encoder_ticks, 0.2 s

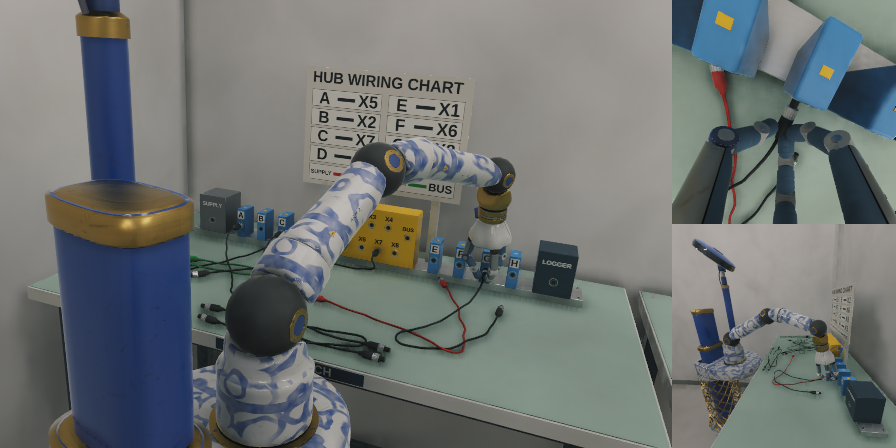R joints -6 57 -38 53 40 68 57, 715 -101 59, 22 3 -98, 12 -99 0, 7, tips 0 -16 147, 7 8 144, -5 6 143. Torso joints 472. Base. Camera -480 -447 545, 80 51 -31, 55 -83 6
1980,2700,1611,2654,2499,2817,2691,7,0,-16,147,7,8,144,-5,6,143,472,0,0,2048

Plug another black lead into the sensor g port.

1984,2707,1612,2639,2499,2822,2697,0,0,-4,141,-2,-1,138,2,-1,138,472,0,0,2048
